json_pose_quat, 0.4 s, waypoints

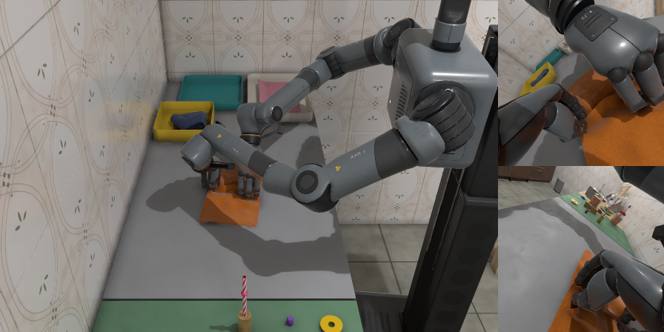R 484 -40 837, 0 0 -100, 0 100 0, 16, tips 17 30 123, 25 62 124, 6 63 124, -14 63 121. L 606 -43 836, 0 -1 -100, 0 100 -1, 0, tips 17 -42 121, 24 -56 124, 6 -57 124, -13 -52 121. Base. Camera 380 1099 1734, 8 -81 -58, -99 -10 0
{"right": {"position": [0.484, -0.040, 0.837], "rotation": [0.002, 0.001, -1.000, 0.001], "gripper": 0.016, "thumb": [0.017, 0.030, 0.123], "index": [0.025, 0.062, 0.124], "middle": [0.006, 0.063, 0.124], "ring": [-0.014, 0.063, 0.121]}, "left": {"position": [0.606, -0.043, 0.836], "rotation": [0.001, 0.002, 1.000, -0.005], "gripper": 0.000, "thumb": [0.017, -0.042, 0.121], "index": [0.024, -0.056, 0.124], "middle": [0.006, -0.057, 0.124], "ring": [-0.013, -0.052, 0.121]}, "base": [0.000, 0.000, 0.000]}

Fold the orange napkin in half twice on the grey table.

{"right": {"position": [0.484, -0.040, 0.835], "rotation": [-0.001, 0.001, -1.000, 0.002], "gripper": 0.005, "thumb": [0.017, 0.037, 0.124], "index": [0.024, 0.056, 0.125], "middle": [0.006, 0.059, 0.125], "ring": [-0.013, 0.057, 0.121]}, "left": {"position": [0.607, -0.043, 0.834], "rotation": [-0.002, 0.002, 1.000, 0.001], "thumb": [0.020, -0.064, 0.111], "index": [0.023, -0.043, 0.118], "middle": [0.006, -0.050, 0.120]}}
